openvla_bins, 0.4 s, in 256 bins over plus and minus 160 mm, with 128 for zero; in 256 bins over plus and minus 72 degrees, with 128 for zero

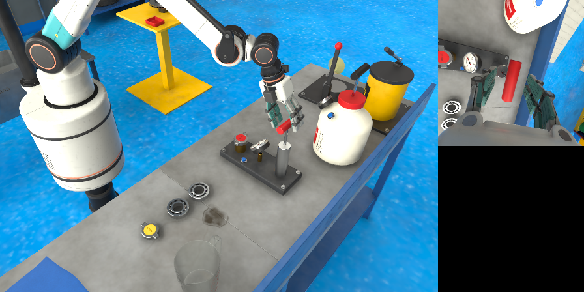R 215 -79 1065, 35 74 58, 69 21 -69, 69. Camera 939, -2 -74 -68

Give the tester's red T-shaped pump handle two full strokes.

129 131 130 128 128 128 146
